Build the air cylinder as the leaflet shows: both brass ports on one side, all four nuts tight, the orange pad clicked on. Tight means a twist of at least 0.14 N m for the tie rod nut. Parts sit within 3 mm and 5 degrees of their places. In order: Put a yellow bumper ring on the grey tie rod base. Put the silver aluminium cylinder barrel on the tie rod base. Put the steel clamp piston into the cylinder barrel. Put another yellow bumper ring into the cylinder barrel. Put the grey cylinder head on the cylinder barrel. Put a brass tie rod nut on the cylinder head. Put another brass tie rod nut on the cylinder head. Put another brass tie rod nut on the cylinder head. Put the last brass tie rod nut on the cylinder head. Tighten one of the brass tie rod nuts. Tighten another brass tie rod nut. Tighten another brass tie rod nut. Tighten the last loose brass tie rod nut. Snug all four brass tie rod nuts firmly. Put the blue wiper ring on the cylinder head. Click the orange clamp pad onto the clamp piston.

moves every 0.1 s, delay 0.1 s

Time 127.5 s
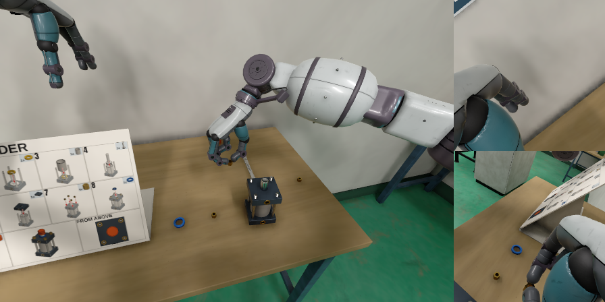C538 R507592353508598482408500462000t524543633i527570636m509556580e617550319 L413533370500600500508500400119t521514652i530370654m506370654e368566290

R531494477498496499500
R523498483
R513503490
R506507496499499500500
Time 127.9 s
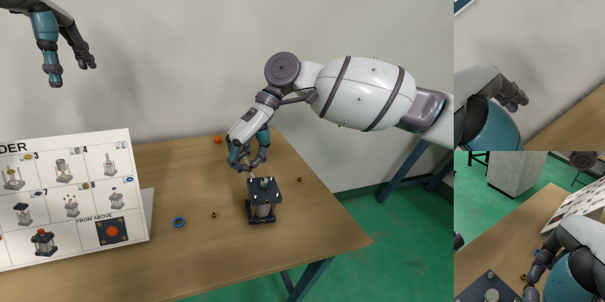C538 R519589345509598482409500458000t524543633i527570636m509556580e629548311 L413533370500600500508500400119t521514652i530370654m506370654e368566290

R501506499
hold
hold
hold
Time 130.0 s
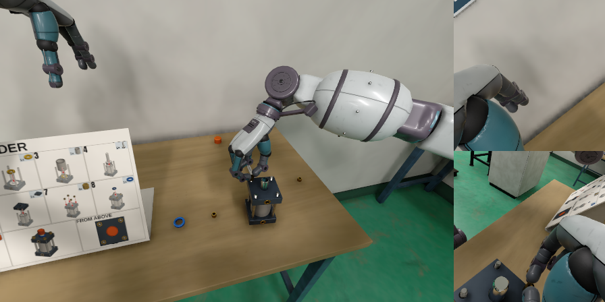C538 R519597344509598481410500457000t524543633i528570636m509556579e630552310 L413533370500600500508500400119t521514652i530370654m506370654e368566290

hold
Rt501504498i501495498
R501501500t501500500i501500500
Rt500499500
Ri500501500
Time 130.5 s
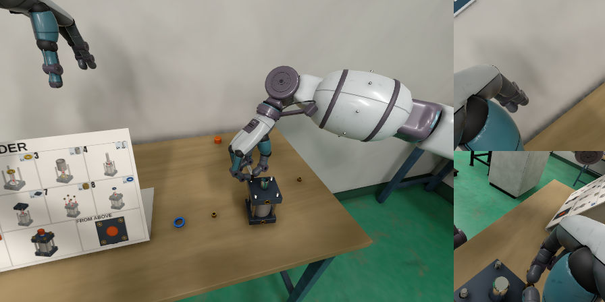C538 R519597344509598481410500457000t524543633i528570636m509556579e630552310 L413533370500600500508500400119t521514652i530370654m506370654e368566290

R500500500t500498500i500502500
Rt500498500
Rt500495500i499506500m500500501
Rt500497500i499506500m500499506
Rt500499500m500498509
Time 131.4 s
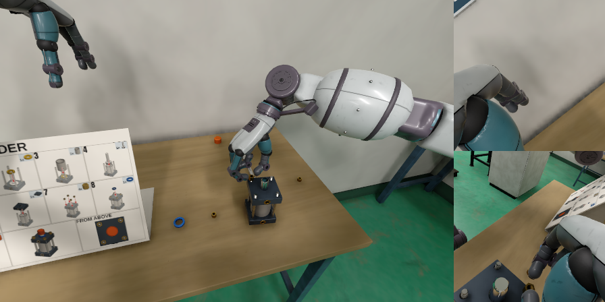C538 R519595344509598481410500457007t524539633i527578636m509554590e630552310 L413533370500600500508500400119t521514652i530370654m506370654e368566290

R494475497501500500500t500498500i499501499m500500502
R486482494503500501500i499502500
R477494491505500502500
R466507487507500503500e490502507
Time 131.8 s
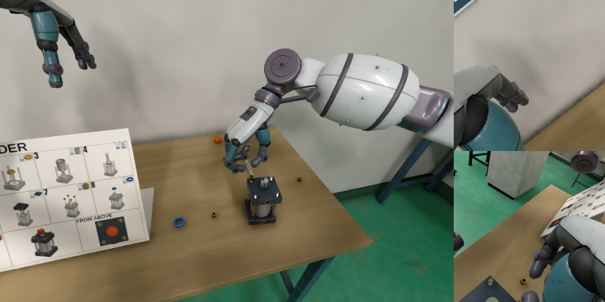C538 R516587343508598484410500457009t524537633i526579635m509554593e629548311 L413533370500600500508500400119t521514652i530370654m506370654e368566290

R459514484508499504500e487504509
R458523483508499505500e486509509
R462531484508499505500e488514507
R472539489506500504500e490519504
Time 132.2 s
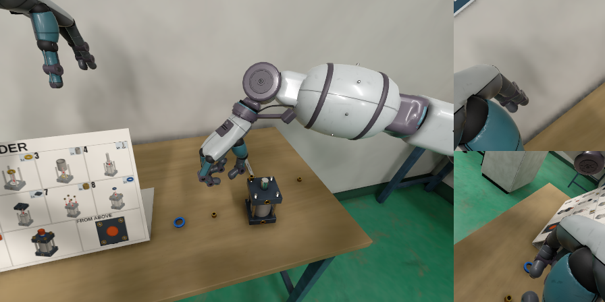C538 R499594337503600495410501456010t524537633i526580636m509554593e624550315 L413533370500600500508500400119t521514652i530370654m506370654e368566290

R482543493504500503500e494521501
R491540496e497520499
R497533498e499516498
R499523500
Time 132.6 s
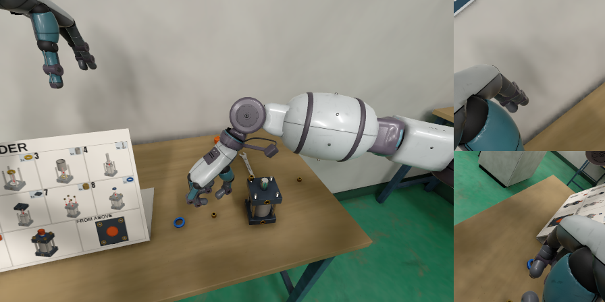C538 R492610335500600499410500456010t524537633i526580636m509554593e620557316 L413533370500600500508500400119t521514652i530370654m506370654e368566290

R500514500
R500507499
hold
hold
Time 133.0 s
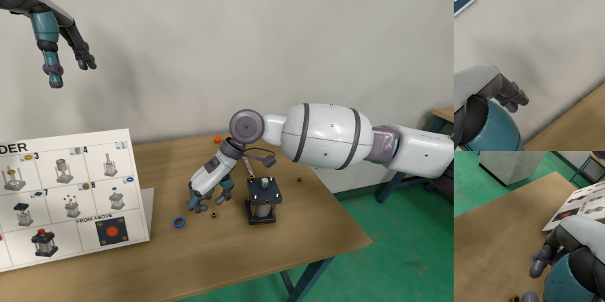C538 R492616335500600500410500456010t524537633i526580636m509554593e620561315 L413533370500600500508500400119t521514652i530370654m506370654e368566290

R501506501
R502514502500499500500
R502522501
R501524500
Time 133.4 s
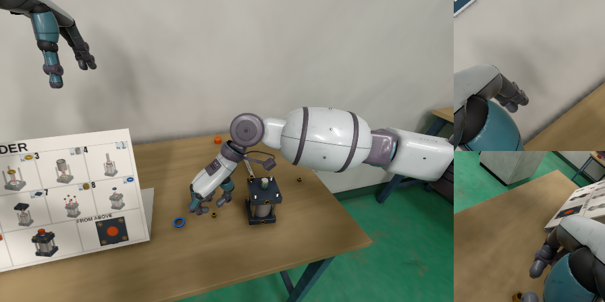C538 R493619335500600500411500455010t524537633i526580636m509554593e621562315 L413533370500600500508500400119t521514652i530370654m506370654e368566290

R500520500
R500513501e499503500
R500507500
hold
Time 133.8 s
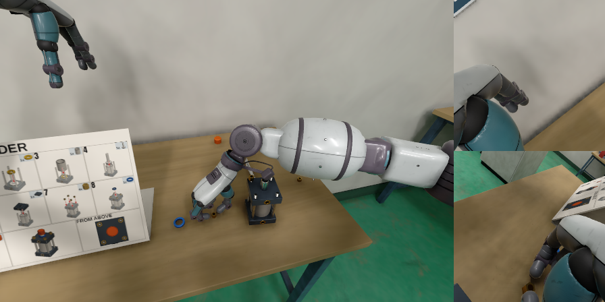C538 R493627335500600499411500455010t524537633i526580636m509554593e620566314 L413533370500600500508500400119t521514652i530370654m506370654e368566290

hold
hold
Rt500504500i500496500
Rt500506500i501495500
Ri501495500
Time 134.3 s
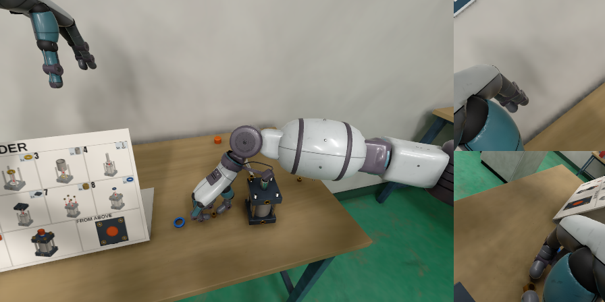C538 R493627335500600500411500455007t524539633i526578636m509554593e620566314 L413533370500600500508500400119t521514652i530370654m506370654e368566290

Ri501495500
Ri500495500
Rt500502500i500495500
Rt500498500i500499499
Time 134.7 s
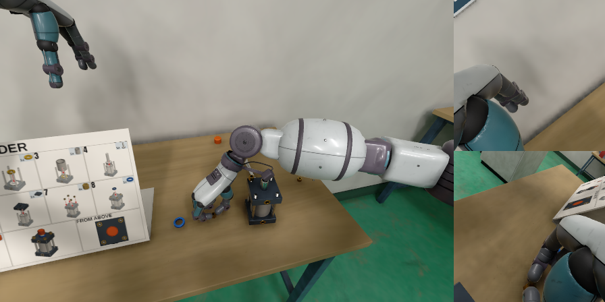C538 R493627335500600500411500455000t524543633i527572636m509554593e620566314 L413533370500600500508500400119t521514652i530370654m506370654e368566290

Rt501501499i501497498m500500499
Rt501502498m500500497
Rt500504499m500500496
Ri500497499m500500496
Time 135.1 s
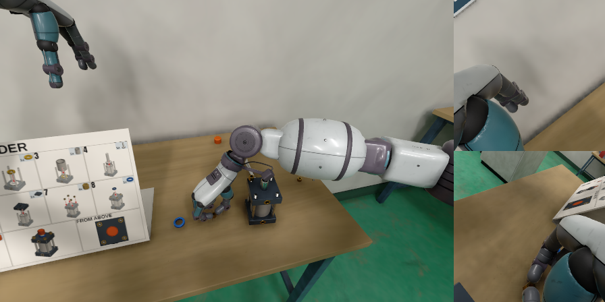C538 R493627335500600500411500455000t525542632i527571635m509554591e620566314 L413533370500600500508500400119t521514652i530370654m506370654e368566290

Rm500500497
Rt500504498i500496498m500500497
Rt501505498i501495498m500500497
Ri501494498m500500497
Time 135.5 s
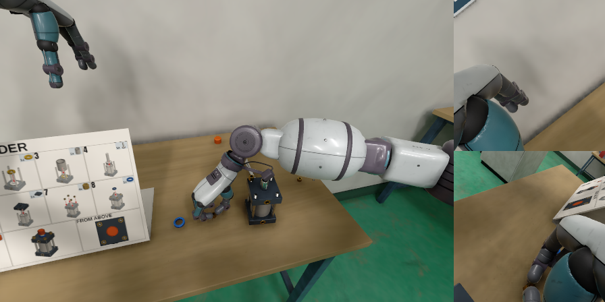C538 R493627335500600500411500455000t524543633i527571635m509554587e620566314 L413533370500600500508500400119t521514652i530370654m506370654e368566290

hold
R500499500t501507498i501493497m500501497
R500497500
R500493500t501509497i502492496m500501497
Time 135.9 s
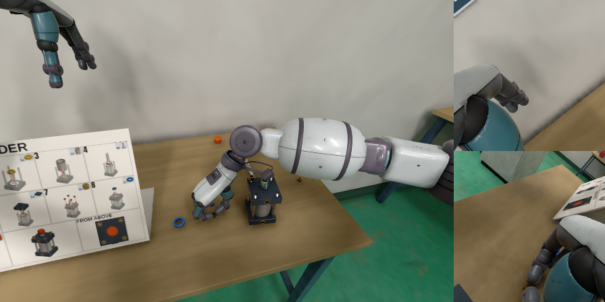C538 R493627335500600500411500455000t524543633i527570636m509555584e620566314 L413533370500600500508500400119t521514652i530370654m506370654e368566290

R500490500t501510495i502491495m500500497
R500485500
R500481501
R500481501
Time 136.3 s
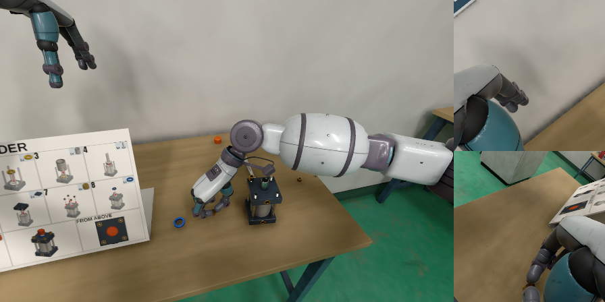C538 R493622335500600500411500455000t524543633i528571636m509555580e620564315 L413533370500600500508500400119t521514652i530370654m506370654e368566290

R500487500
R500493499
hold
Rt501509496m500501499
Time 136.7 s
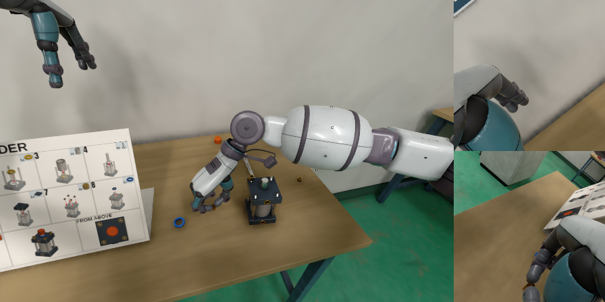C538 R493617335500600500411500455000t524543633i528571636m509555580e621562315 L413533370500600500508500400119t521514652i530370654m506370654e368566290

hold
hold
R500493500e500493501
R500483500e501488502
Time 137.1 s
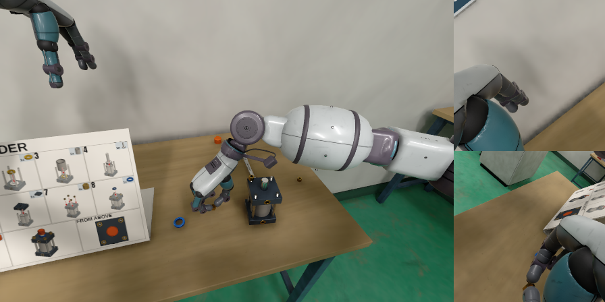C538 R493617335500600500411500455000t524543634i528571636m509556579e621562315 L413533370500600500508500400119t521514652i530370654m506370654e368566290

R501467501501501500500e502482502
R503457499500502500500e505480500
R509452499500506500500e513475495
R516459498499511500500
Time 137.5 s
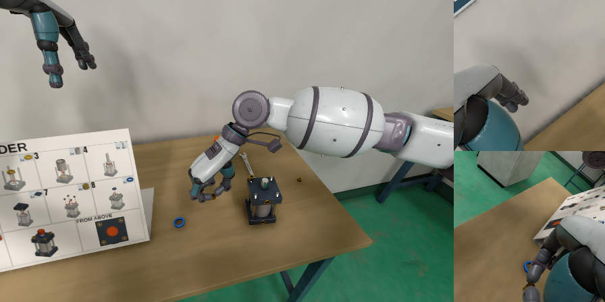C538 R494603335500600500410500457000t524543634i528571636m509556579e622556315 L413533370500600500508500400119t521514652i530370654m506370654e368566290

R522472497499516500500
R526483497500518500500
R527492496500519500500
R527493496500519500500
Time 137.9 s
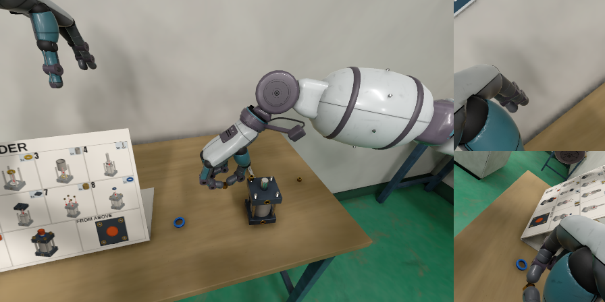C538 R503592334500600500402500479000t524543634i528571636m509556579e632548309 L413533370500600500508500400119t521514652i530370654m506370654e368566290

R527494495500520500500
R527494496500520500500e530490470
R526494496500518500500e526490472
R523495496500516500500e523492474
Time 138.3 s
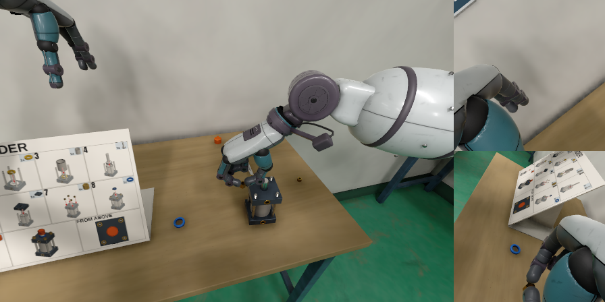C538 R514590332500600500400500507000t524543634i528571636m509556579e645546297 L413533371500600500508500400119t521514652i530370654m506370654e368566290

R519498497500513500500
R514499498500510500500
R508505499500506500500
R504508500500503500500
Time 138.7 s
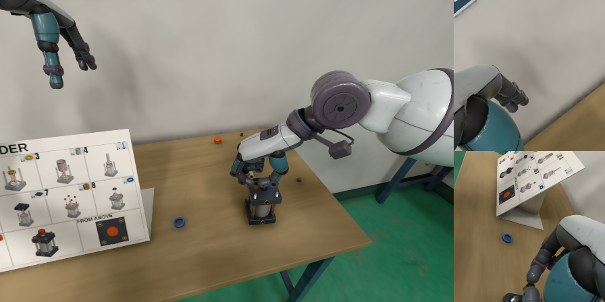C538 R521589331500600500403500524000t524543634i528571636m509556579e652543288 L413533371500600500508500400119t521514652i530370654m506370654e368566290

R501507500
hold
hold
hold
R500504499
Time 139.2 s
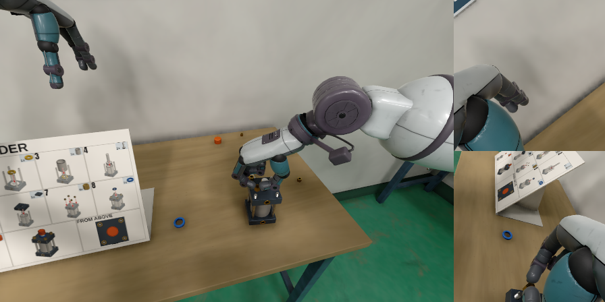C538 R521591331500600500403500526000t524543634i528571636m509556579e653544286 L413533371500600500508500400119t521514652i530370654m506370654e368566290

R500508499
R500510498
R500509499t502509495
R500507500
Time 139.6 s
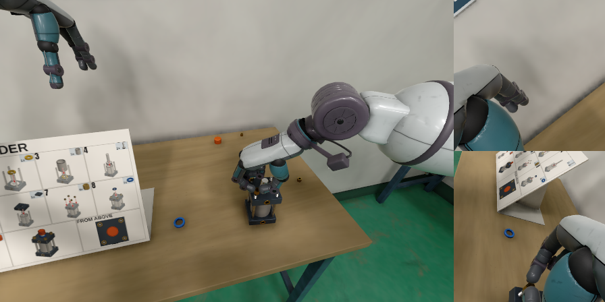C538 R521594330500600500403500525000t524543634i528571636m509556579e653545286 L413533371500600500508500400119t521514652i530370654m506370654e368566290

R499504501
R498503502
R498504502
R499504501
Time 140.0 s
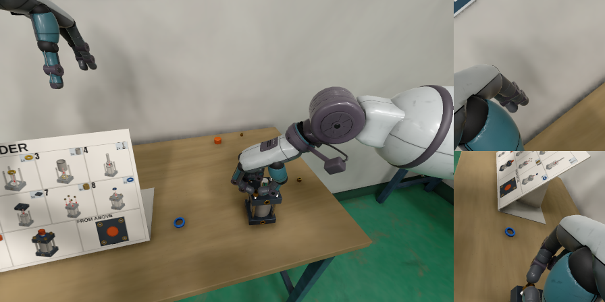C538 R521596331500600500403500525000t524543633i528571636m509556579e653546287 L413533371500600500508500400119t521514652i530370654m506370654e368566290

hold
R501502499
R501502499
hold
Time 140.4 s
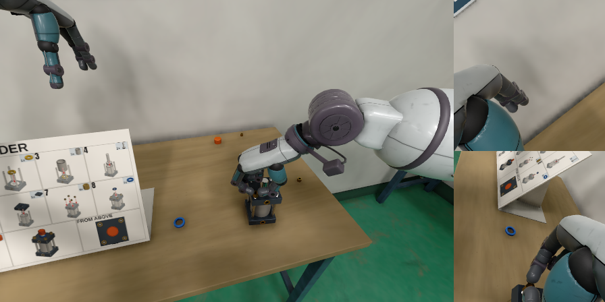C538 R521597330500600500403500526000t524543633i528571636m509556579e653547287 L413533371500600500508500400119t521514652i530370654m506370654e368566290

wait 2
Rt501505498i501495498
Rt500499500i500499500
Ri500501500
hold
Rt500498500i500502500
Rt500498500i500502500
Rt500495500i499506500m500500501
Rt500496500i499506499m500499506
Rt500498500m500500507
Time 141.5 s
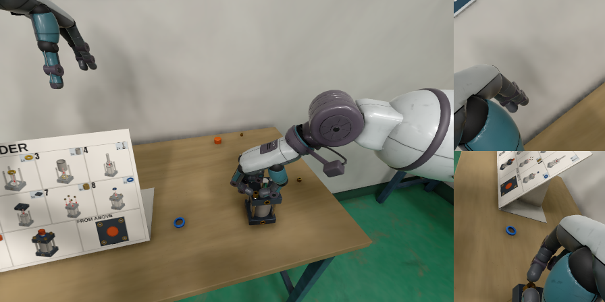C538 R521597330500600500403500525005t524540633i527574636m509556579e653547286 L413533371500600500508500400119t521514652i530370654m506370654e368566290

Rm500500507
Rt500501500m500500507
Rm500499506
Ri500499500m500499505
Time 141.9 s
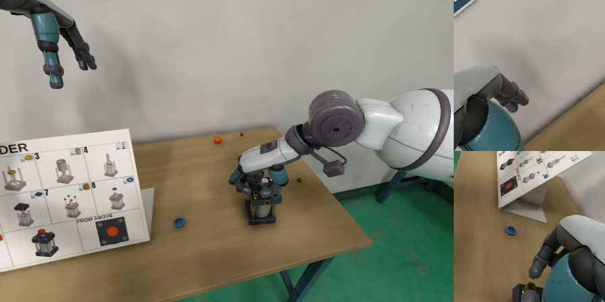C538 R521597330500600500403500525009t524538633i527578635m509555588e653547286 L413533371500600500508500400119t521514652i530370654m506370654e368566290

hold
hold
R500492500
R500484500e500491501
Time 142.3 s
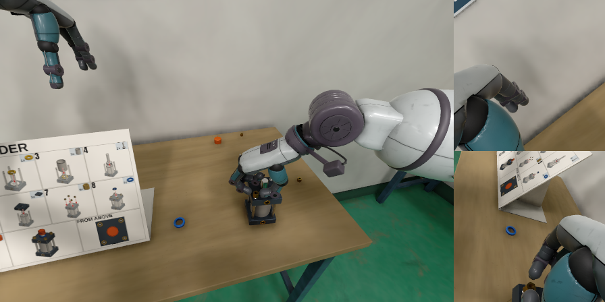C538 R521597330500600500403500525007t524539633i527577635m509554593e653547286 L413533371500600500508500400119t521514652i530370654m506370654e368566290

R503476503500501500500e500487500
R507474506500503500500t500498500i499502500
R516482514500507500500
R525496522499511500500
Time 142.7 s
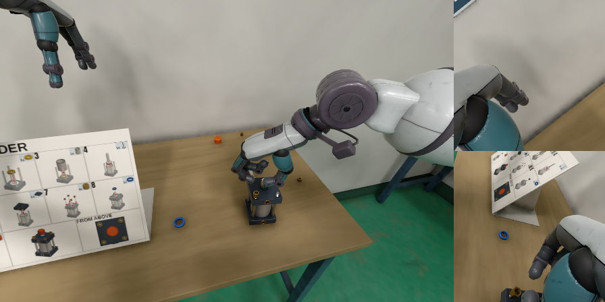C538 R523587332500600501404500528008t524538633i526578635m509554593e654543286 L413533370500600500508500400119t521514652i530370654m506370654e368566290

R535505531500515500500i500501500
R541508536500517500500
R544509538500518500500e513499478
R545508539500519500500
